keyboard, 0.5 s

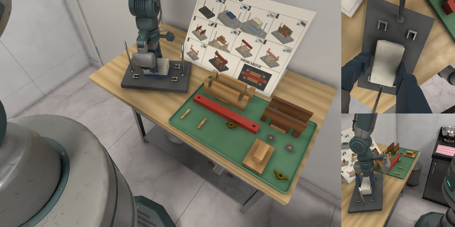R -92 540 631, 0 100 0, -16 0 -99, 64. Camera 1412, -4 80 60, 100 5 0

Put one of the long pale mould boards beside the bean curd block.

> d4 r36 s10 e1 x8
